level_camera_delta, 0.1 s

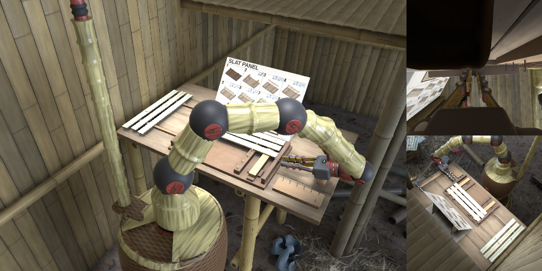R 323 884 972, -80 30 52, -55 0 -84, 12. Base. Camera 1713, -1 61 80, 100 2 0

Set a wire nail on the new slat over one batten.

R495502504502500503500 B500500500
